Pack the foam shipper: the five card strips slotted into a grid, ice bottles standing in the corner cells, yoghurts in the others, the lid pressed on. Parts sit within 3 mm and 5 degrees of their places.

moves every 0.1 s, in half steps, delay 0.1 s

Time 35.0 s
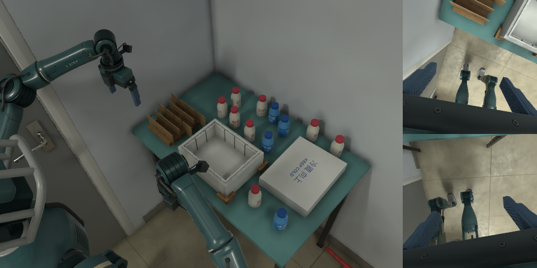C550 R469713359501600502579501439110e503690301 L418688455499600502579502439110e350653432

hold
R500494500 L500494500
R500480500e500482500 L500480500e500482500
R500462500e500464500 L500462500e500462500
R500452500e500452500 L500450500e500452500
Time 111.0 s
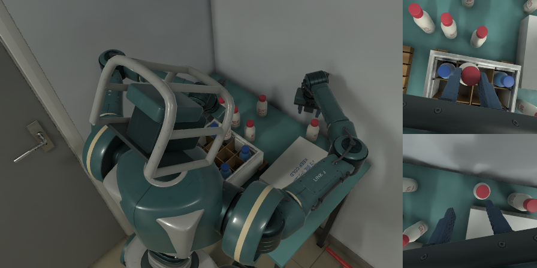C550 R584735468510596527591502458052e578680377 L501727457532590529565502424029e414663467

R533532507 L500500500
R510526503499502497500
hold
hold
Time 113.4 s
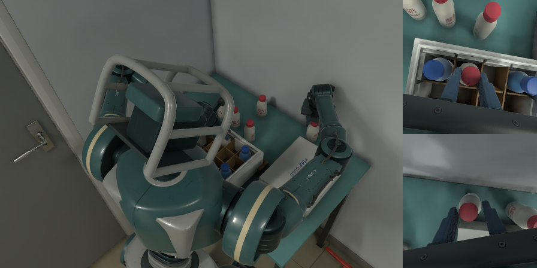C550 R591753469512596525589501454042e572688382 L500748457532590529565502424029e417673468

L499502502
hold
hold
hold
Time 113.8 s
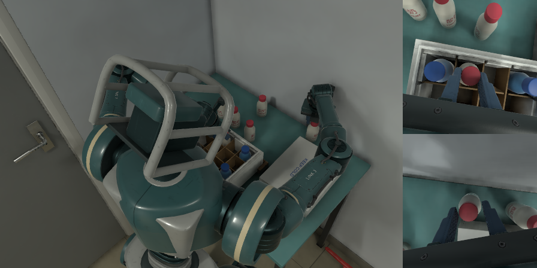C550 R591753469512596525589501454042e572688382 L500748457532590529565502424029e417673468

R500500500500500500460 L501500498500500500514
R500500500500500500460 L501500498500500500513
R500500500500500500460
hold
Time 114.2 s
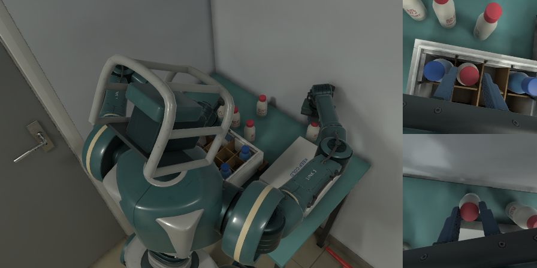C550 R591753469512596525589501454030e572688382 L500748457532590529565502424042e417673468

hold
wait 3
R498472499 L498474499
R497440501 L501446503
R499402502 L514426517
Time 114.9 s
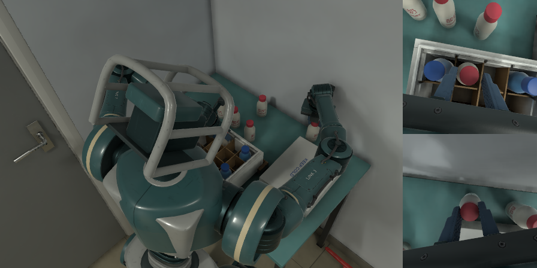C550 R591751469512596525589501454029e573687382 L500746457532590529565502424042e417672468

R498384499 L530430537500498500510
R490376492500498500500 L554456564
R473386483500496500500 L570486580500498500500
R440420464500488500500 L578504587499496502500
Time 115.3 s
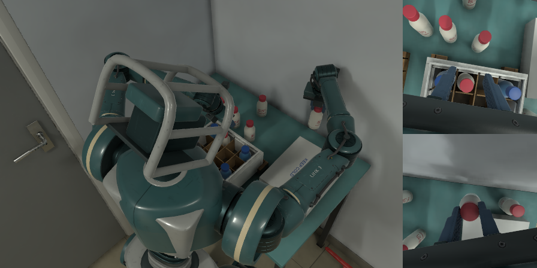C550 R589726468512596525589501455029e577674379 L508733466532590529566502425052e421666468

R406458450500478500500 L579504588500496500500e573508497
R387484440499474502500 L580504590e575510493
R379496437499476502500 L580504595501496498500
R380500440499476502500 L581504598
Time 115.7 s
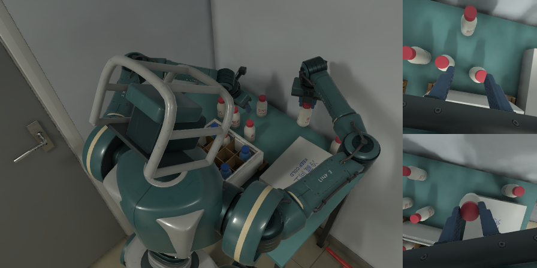C550 R570717458509596527595501468029e583672370 L525734484531591530567501426052e437669466

R382504441499476502500 L577504596503496499500
R382504441499476502500 L568506588
R378504439499478502500 L557510575
R380502440499478502500 L535522549500498500500
